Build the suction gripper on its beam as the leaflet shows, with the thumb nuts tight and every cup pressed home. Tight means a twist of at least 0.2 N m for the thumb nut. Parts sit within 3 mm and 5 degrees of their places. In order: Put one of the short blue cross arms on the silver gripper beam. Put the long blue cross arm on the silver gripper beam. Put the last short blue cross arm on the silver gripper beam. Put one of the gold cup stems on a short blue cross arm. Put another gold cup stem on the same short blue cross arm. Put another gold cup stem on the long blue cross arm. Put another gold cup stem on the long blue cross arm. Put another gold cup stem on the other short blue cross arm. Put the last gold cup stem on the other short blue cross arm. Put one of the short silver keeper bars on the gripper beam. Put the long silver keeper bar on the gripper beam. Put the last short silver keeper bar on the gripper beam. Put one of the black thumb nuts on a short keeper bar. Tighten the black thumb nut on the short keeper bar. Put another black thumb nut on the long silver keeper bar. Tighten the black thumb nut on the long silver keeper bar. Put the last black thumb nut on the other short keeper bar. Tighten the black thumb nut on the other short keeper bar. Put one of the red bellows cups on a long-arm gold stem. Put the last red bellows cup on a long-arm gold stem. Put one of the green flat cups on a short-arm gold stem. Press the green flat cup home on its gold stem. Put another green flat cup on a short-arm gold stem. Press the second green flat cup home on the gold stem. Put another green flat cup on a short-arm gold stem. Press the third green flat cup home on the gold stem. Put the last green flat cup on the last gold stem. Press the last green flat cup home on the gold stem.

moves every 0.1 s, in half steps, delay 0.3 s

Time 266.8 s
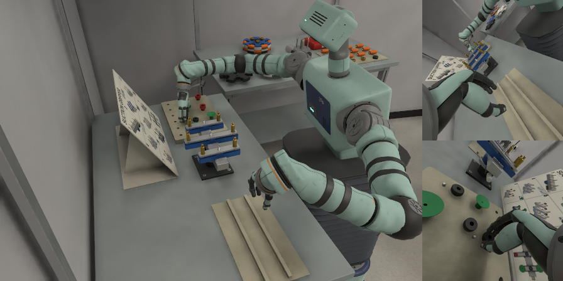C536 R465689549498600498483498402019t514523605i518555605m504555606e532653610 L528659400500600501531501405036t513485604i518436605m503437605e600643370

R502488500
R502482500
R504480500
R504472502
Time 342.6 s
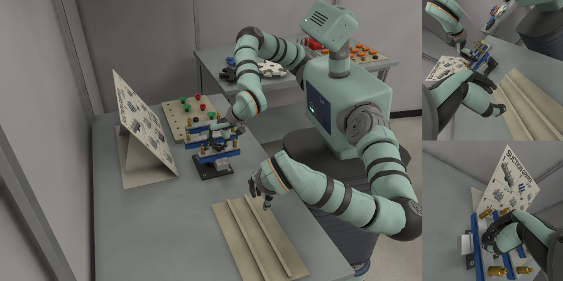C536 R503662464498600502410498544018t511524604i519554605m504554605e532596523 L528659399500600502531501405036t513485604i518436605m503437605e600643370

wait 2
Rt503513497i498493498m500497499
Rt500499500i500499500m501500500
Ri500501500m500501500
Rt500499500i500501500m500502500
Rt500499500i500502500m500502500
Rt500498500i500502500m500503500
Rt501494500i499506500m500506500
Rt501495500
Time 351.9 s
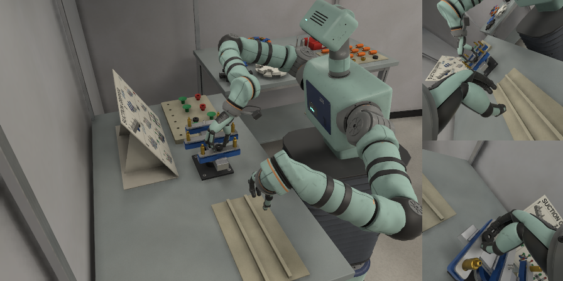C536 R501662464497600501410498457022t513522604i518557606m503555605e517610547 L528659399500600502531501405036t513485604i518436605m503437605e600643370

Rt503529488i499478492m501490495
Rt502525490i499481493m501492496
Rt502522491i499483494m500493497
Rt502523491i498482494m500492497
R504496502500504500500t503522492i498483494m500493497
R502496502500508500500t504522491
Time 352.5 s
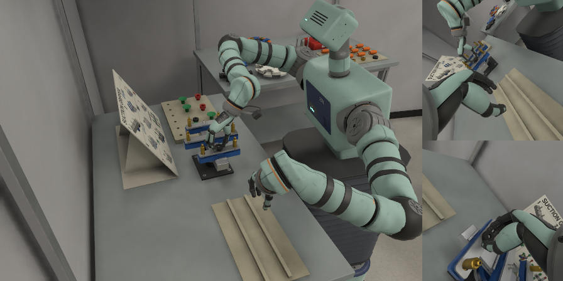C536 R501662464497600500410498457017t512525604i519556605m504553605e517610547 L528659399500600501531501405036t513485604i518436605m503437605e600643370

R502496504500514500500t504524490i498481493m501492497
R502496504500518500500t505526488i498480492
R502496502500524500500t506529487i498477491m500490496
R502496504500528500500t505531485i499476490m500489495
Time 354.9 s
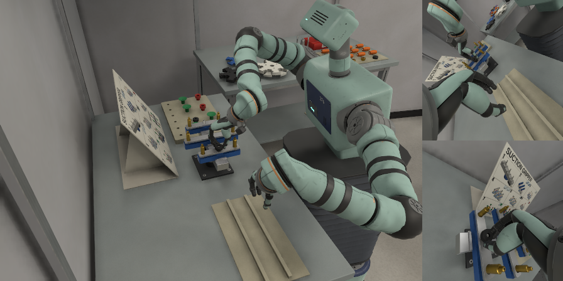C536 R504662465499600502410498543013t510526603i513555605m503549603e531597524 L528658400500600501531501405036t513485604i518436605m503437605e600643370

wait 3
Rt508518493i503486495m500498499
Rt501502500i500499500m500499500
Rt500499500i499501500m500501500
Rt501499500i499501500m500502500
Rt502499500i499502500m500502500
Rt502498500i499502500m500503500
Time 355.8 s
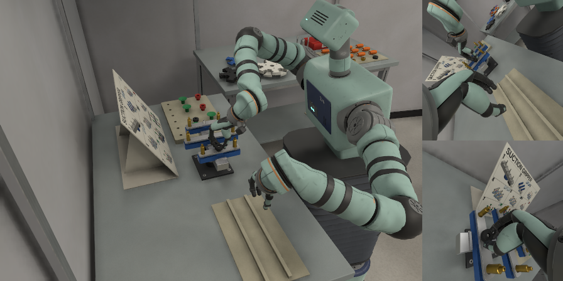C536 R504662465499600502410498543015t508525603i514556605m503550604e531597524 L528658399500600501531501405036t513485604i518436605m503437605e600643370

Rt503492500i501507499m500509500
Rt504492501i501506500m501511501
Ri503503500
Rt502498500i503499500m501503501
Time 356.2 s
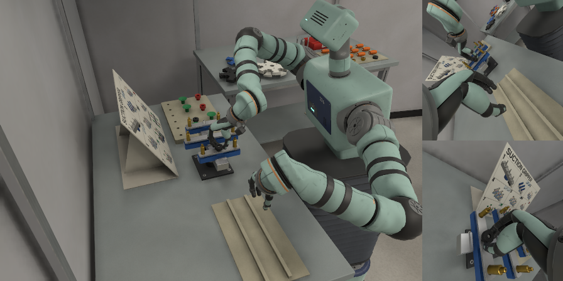C536 R504662464499600502410498543021t509522603i513559605m502553604e531597524 L528659399500600501532501405036t513485604i518436605m503437605e600643370

Rt501501500i503498500
hold
hold
Ri501500500
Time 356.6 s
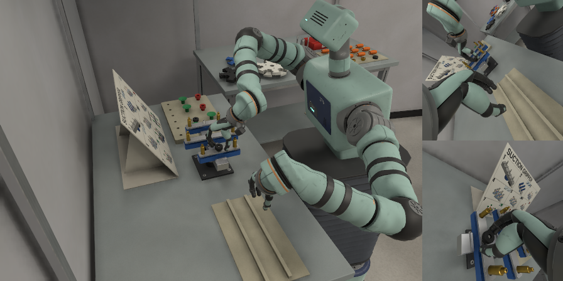C536 R504662464499600502410498543035t512515604i515563605m503563605e531597524 L528659399500600501532501405036t513485604i518436605m503437605e600643370

hold
R502496500
R502496498500498500500
R502496498500488500500
R502496502500476500500
R502496504500470500500
R502498504500470500500
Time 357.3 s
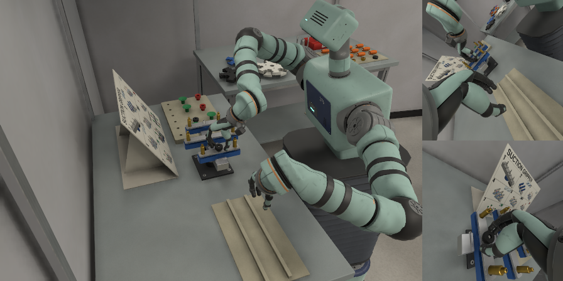C536 R504662464499600502410498543033t513517604i518562605m503562605e531597523 L528659399500600501531501405036t513485604i518436605m503437605e600643370

R502496502500470500500e477520527
R502496502500470500500
R502498502500470500500
R500498504498472500500
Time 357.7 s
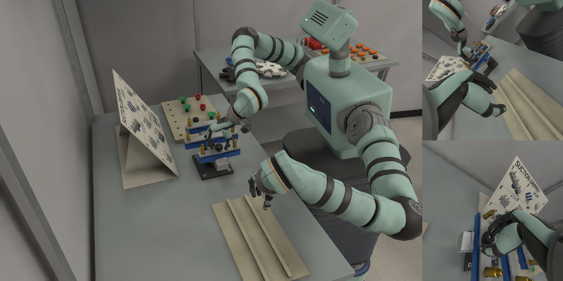C536 R503662464498600502403498523033t513517604i518562605m503562605e528598528 L528659399500600501531501405036t513485604i518436605m503437605e600643370

R502498504498482500500
R502498504500494500500
R502496502
hold
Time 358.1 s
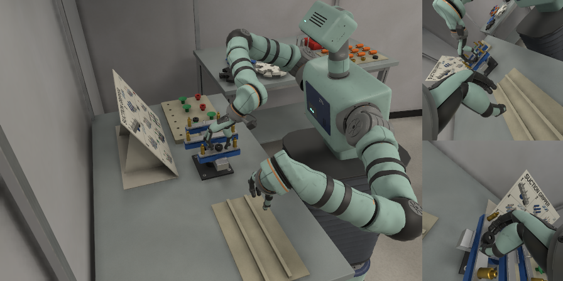C536 R502662464498600501400498499033t513517604i518562605m503562605e523602535 L528659399500600502531501405036t513485604i518436605m503437605e600643370

Rt500502500i500498500m500498500
Rt500504500i500496500m500496500
Ri500496500m500496500
Rt500504500i500496500m500496500
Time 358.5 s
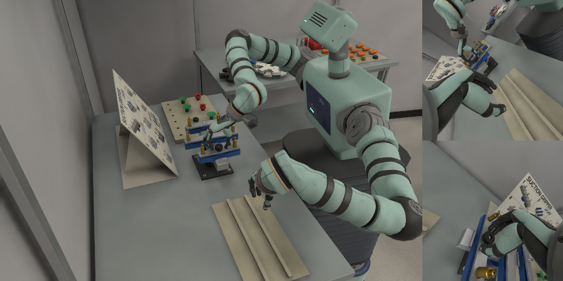C536 R502662464498600502400498498033t513517604i518562605m503562605e523602535 L528659399500600502531501405036t513485604i518436605m503437605e600643370

Rt500503500i500496500m500496500
Rt500503500i500496500m500496500
Rt500503500i500501500m500496500
Rt500504499i500497499m500499499
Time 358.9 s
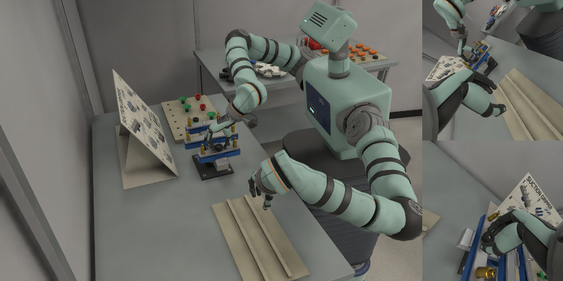C536 R502662464498600502400498498025t513520604i518558605m503558605e523602535 L528659399500600501531501405036t513485604i518436605m503437605e600643370

Rt501518495i499488496m500495498
Rt502524491i499483494m500492497
hold
Rt503524491i499483494m501491497
hold
Rt503524490
Rt503526490i499483494
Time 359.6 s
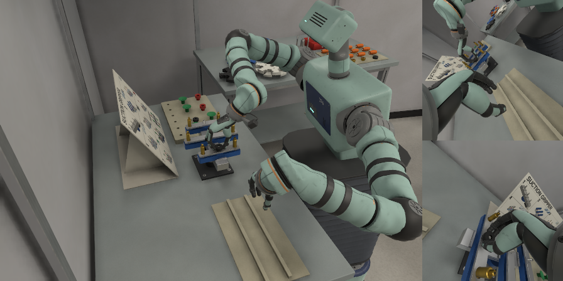C536 R502662464498600502400498498017t513524604i518555605m503555605e523602535 L528659399500600501532501405036t513485604i518436605m503437605e600643370

Rt503527489i499482493m500491496
R502496502500508500500m500490496
R502498502500518500500t503528488i499481493
R502498502500520500500
R502496502500520500500t505530486i499480492m501489495
R502496504500520500500t507532485i498479491m501488495
R502498504500520500500t508532484
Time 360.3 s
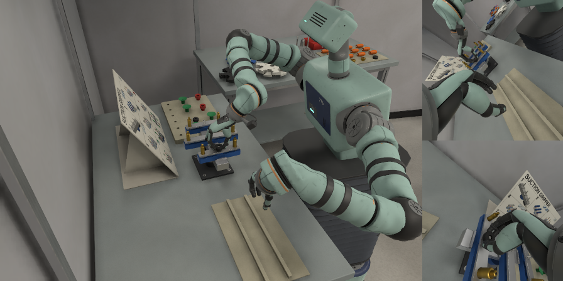C536 R503662464498600502400498506017t511524604i518554605m503555605e525601532 L528659399500600501531501405036t513485604i518436605m503437605e600643370

R504496504500522500500
R506496508500522500500t510533484
R506496506500520500500
R506496506500522500500
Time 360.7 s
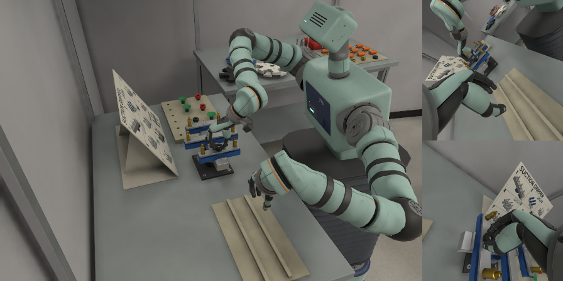C536 R503662463498600502402498519018t508524604i515554605m503555605e527600529 L528659399500600502532501405036t513485604i518436605m503437605e600643370

R506496506500522500500
R506496504500520500500
R506496504500514500500t513533484
hold
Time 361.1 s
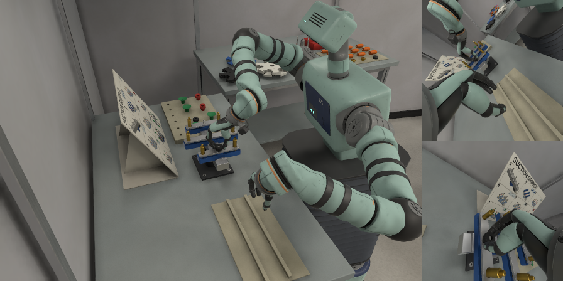C536 R503662463499600502406498535018t507524604i514555605m503555605e530598525 L528659399500600501531501405036t513485604i518436605m503437605e600643370

hold
hold
hold
Rt515533484i502478491
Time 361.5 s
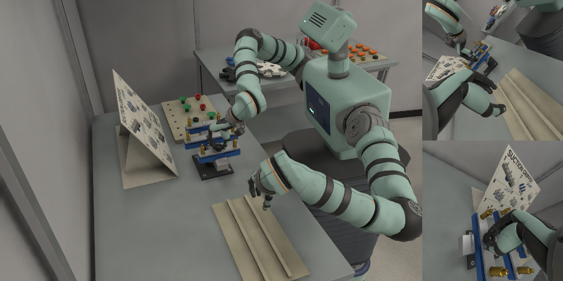C536 R503662463499600503410498543018t506524604i514555605m503555605e532598523 L528659399500600501531501405036t513485604i518436605m503437605e600643370

hold
hold
hold
hold
Rt503529485m501486494
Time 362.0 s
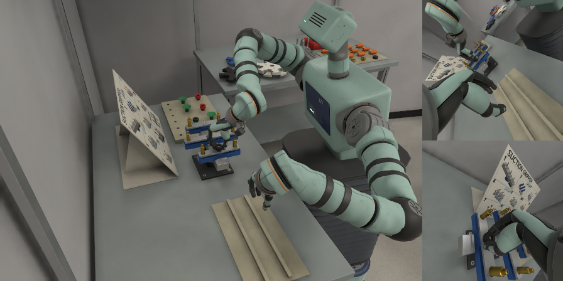C536 R503662463499600502410498543017t513525604i514555605m503555605e532598523 L528659399500600502531501405036t513485604i518436605m503437605e600643370

R512496508t494516492i503479491m501487495
Rt494503500i502480491
Ri503481492m500490496
Rt495504499i502480491m500489496
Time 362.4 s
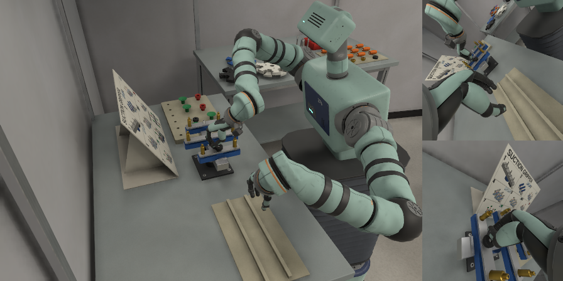C536 R502662464499600503410498544000t522551592i514549603m504550603e531598523 L527659400500600501531501405036t513485604i518436605m503437605e600643370

Rt494505498i500479490
Rt494505497i501478490m501488495
Rt494506497i500477490m501487495
hold
Rt494507496i500477489m501487494
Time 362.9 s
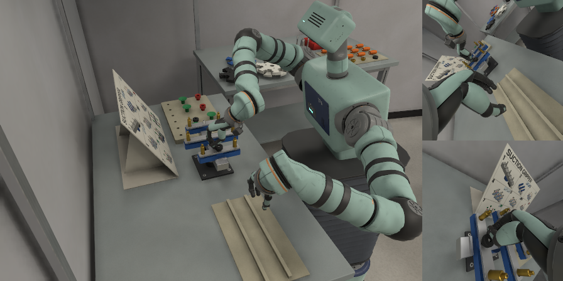C536 R502662464498600503410497544000t523551594i516549604m503549605e532597523 L527659400500600501531501405036t513485604i518436605m503437605e601643370

Rt494508495i500484493m500495497
Ri499508500m500509499
Ri498508500m498509499
Ri497508499m498509498
Ri498508498m498508497
Ri500508498m500509498
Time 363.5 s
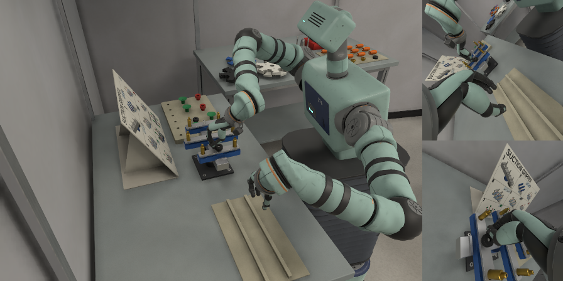C536 R503662464499600503410498544000t524553594i516552605m503552605e532597523 L528659399500600501531501405036t513485604i518436605m503437605e601643370

Ri503504499m501505501
Ri503499501m502500502
Ri503496501m501497502
hold
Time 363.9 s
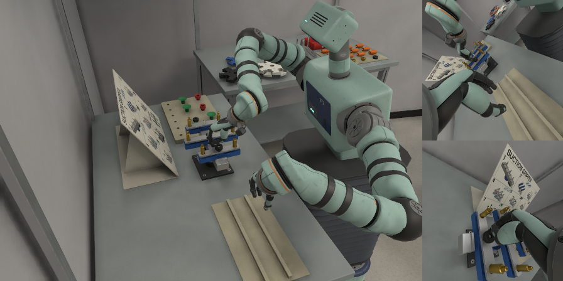C536 R504662464499600503410498544000t518559590i514566604m502566603e532598523 L528659399500600501532501405036t513485604i518436605m503437605e600643370

Ri501498501
hold
hold
R502494502500496500500
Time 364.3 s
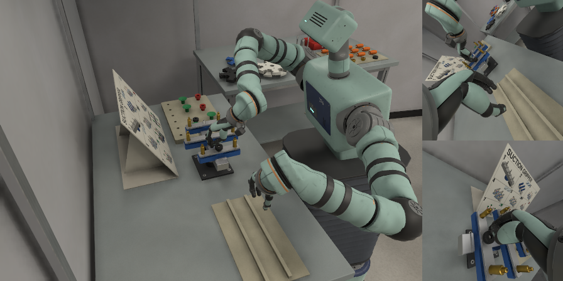C536 R504662464499600503410498544000t518559590i517563605m503564605e532598523 L528659399500600501531501405036t513485604i518436605m503437605e600643370

R502490502500494500500
R502484502498492500500
R502480502498488502500
R502482504500488502500
R500488504500492500500
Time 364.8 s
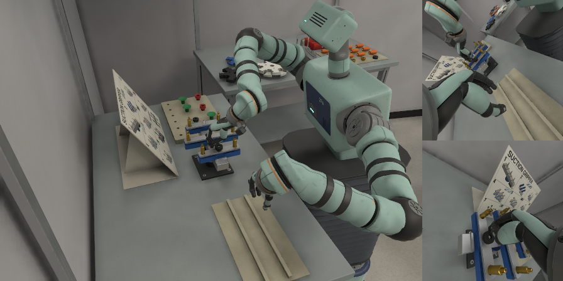C536 R504661464499600503409498541000t518559590i518563606m503563605e531597524 L528659399500600502531501405036t513485604i518436605m503437605e600643370

hold
R502496502
hold
hold
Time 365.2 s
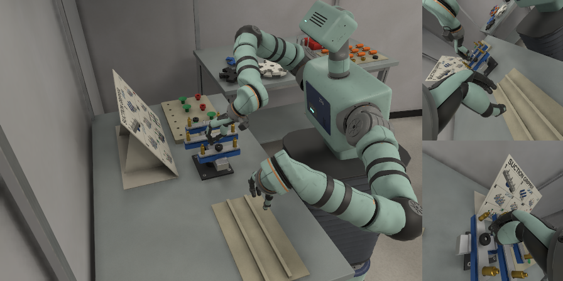C536 R503658464498600502406498534000t518559590i518563606m503563605e531596526 L528659399500600501531501405036t513485604i518436605m503437605e600643370

R502496504500494500500t497485509i500495500m500495500
R502498504500488500500t496460514i500499500m500499500
R502498504500480500500t496460512
R502496504500472500500
R502496502500468500500
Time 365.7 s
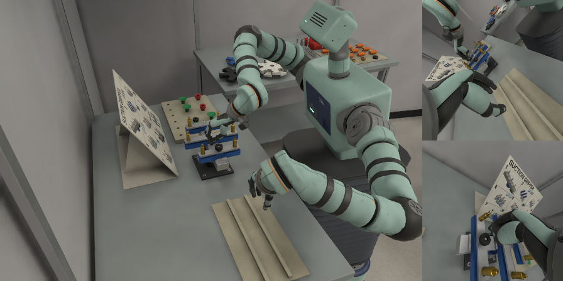C536 R503658464498600502405498531000t516552595i518561606m503561605e530596527 L528659399500600502531501405036t513485604i518436605m503437605e600643370

R502498502500468500500t499495501e475524527
R502498502500468500500
R502498502500470500500
R502496502500474500500
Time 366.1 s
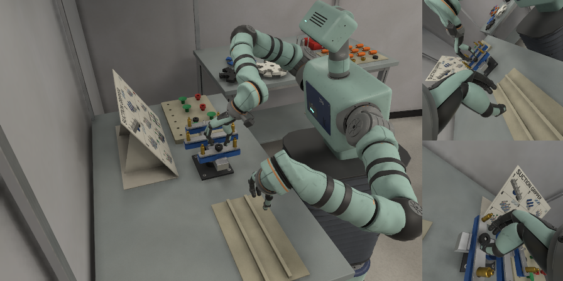C536 R503658464498600502401498513031t513518604i518562606m503562605e527598531 L528659399500600502531501405036t513485604i518436605m503437605e600643370

R502498504498478500500
R502502504
R500504504500496500500
R502506502
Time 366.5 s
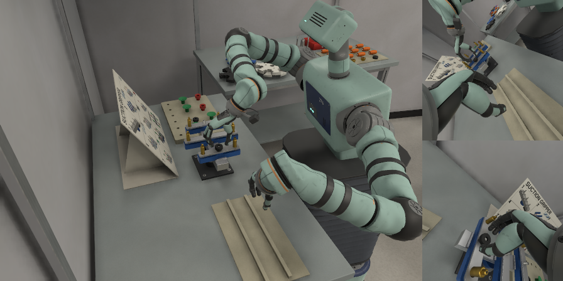C536 R502658463497600502401498488034t513516605i518562606m503562605e522603538 L528659399500600502531501405036t513485604i518436605m503437605e600643370

R502508502
R502508502
R502506504
R502504504
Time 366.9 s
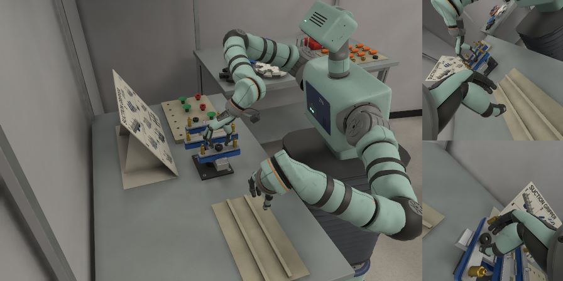C536 R502660464497600502401497485034t513516605i518562606m503562605e521604539 L528659399500600501531501405036t513485604i518436605m503437605e600643370

hold
hold
R502498502
hold
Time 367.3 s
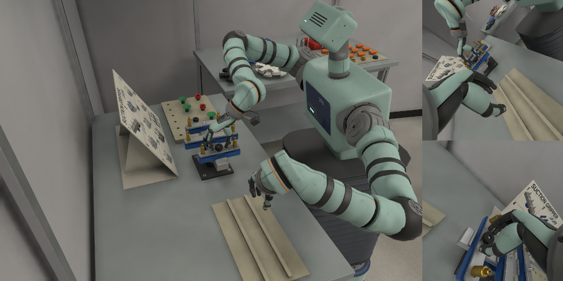C536 R502662464497600502401498485034t513516605i518562606m503562605e521605539 L528659399500600501531501405036t513485604i518436605m503437605e600643370

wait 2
Rt501512500i500489500m500489501
hold
Rm500491500
Rt501507499i500492498m501493498
Rt501511498i500491498m501492497
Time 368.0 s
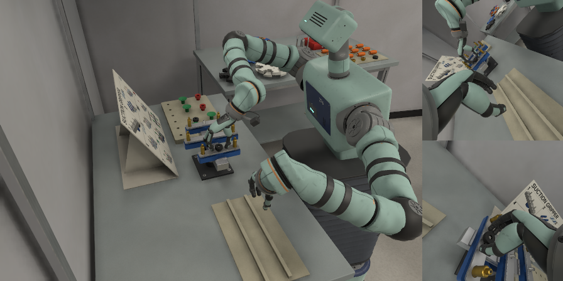C536 R502662464497600502401498485024t513521605i518557606m503557606e521605539 L528659399500600501531501405036t513485604i518436605m503437605e600643370

Rt502515496
Rt501517495
Rt501518495
Rt500519494
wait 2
R500498502500514500500
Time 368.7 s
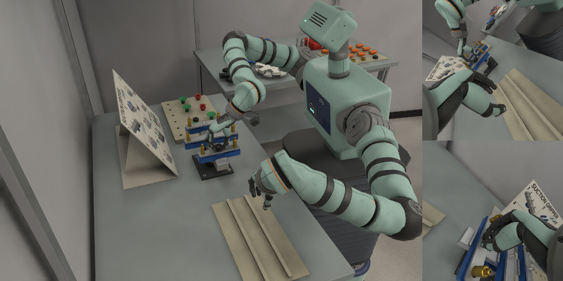C536 R502662464497600502401497485018t514524605i519555607m504555607e521605539 L528659399500600501531501405036t513485604i518436605m503437605e600643370

R500498504500528500500
R502498504500532500500
R502498504500530500500
R502498506500530500500
R502498506498532500500
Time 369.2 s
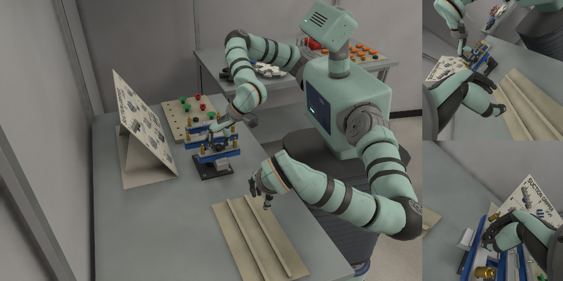C536 R502662464498600502400498498018t512524605i519555607m504555607e522603536 L528659399500600501532501405036t513485604i518436605m503437605e600643370

R502498506500532500500
R502498506500532500500
R502498508500532500500
R502496508500530500500t505505499
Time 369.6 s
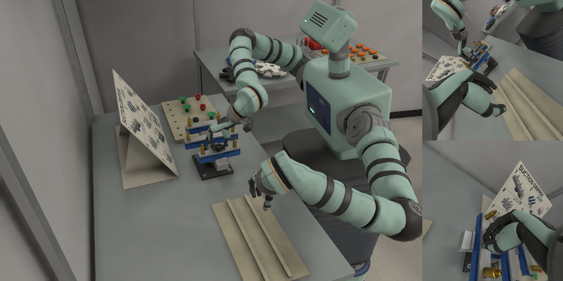C536 R503662464498600502403498524018t509525605i520554607m504556607e527599529 L528659399500600502532501405036t513485604i518436605m503437605e600643370

R504498508500518500500t507508498
Rt509511497
R504496504500502500500t510516496
Rt510519494m500496499
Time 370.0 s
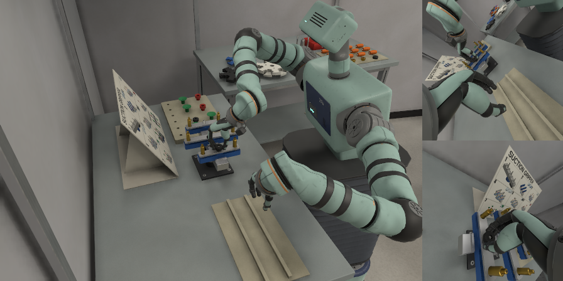C536 R503662464499600502410498543018t508523605i519554607m504554606e531598524 L528659399500600502531501405036t513485604i518436605m503437605e600643370

Rt511523493
hold
hold
Rt503501500i499495499m500497499
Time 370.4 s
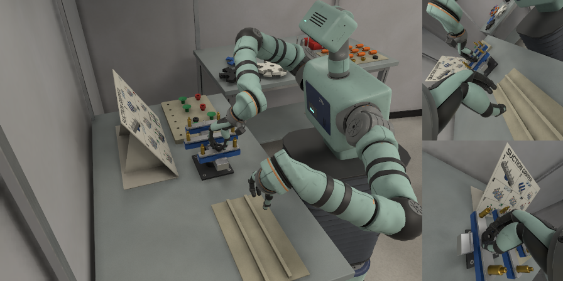C536 R504662464499600502410498543017t510524605i520555607m504553606e531598524 L528658399500600501531501405036t513485604i518436605m503437605e600643370

Rt500499500i500499500m500499500
Rt500499500i500501500m500501500
Rt501499500i500502500m500502500
Rt501499500i500502500m500503500
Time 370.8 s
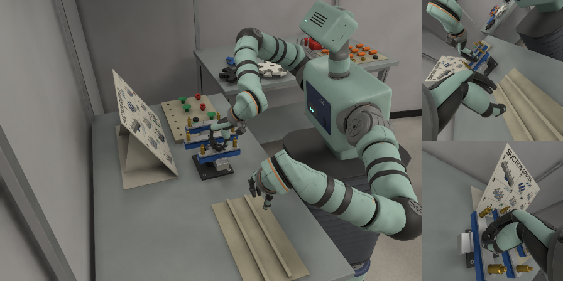C536 R504662464499600502410498543019t510523605i520556607m504554607e531598524 L528659399500600501531501405036t513485604i518436605m503437605e600643370

Rt501498500i500503500m500503500
Rt502492499i499507499m500507499
Ri499505499
Rt502496500i498502499m500504499
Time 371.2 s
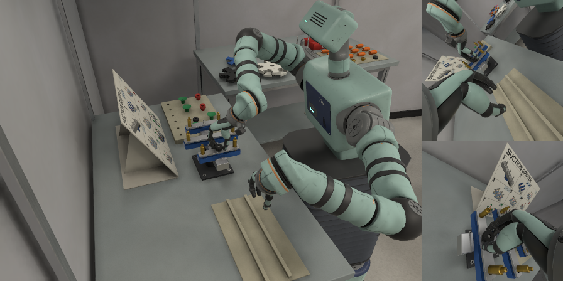C536 R504662464499600502410498543024t510522605i520559607m504557607e531598523 L528659399500600502531501405036t513485604i518436605m503437605e600643370

hold
Rt501501500
hold
Rm500499500
hold
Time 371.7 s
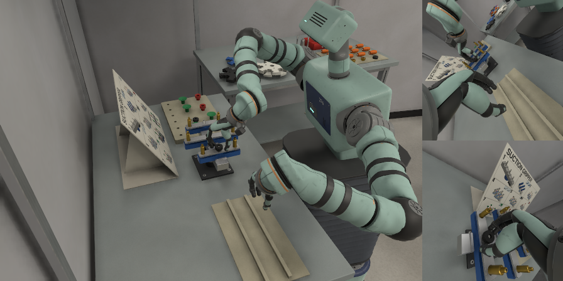C536 R504662464499600502410498544033t513517605i518563606m503562606e531598523 L528659399500600501531501405036t513485604i518436605m503437605e600643370

hold
R502498504500492500500
R502498502500484500500
R502496502500476500500
R502496502500470500500e477516525
R502496504500468500500e473520529
R502498504500466500500
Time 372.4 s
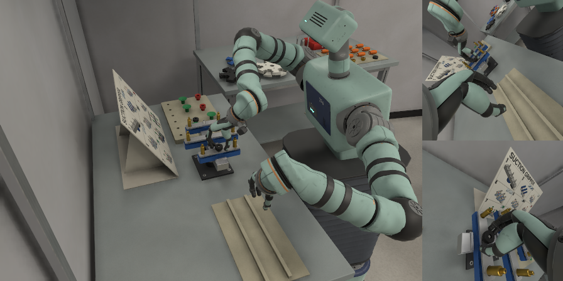C536 R504662464498600502407498536033t513517605i518563606m503562606e530598525 L528659399500600501531501405036t513485604i518436605m503437605e600643370

R502498502500466500500
R500498502500468500500
R500496500498474500500
R500496502498482500500
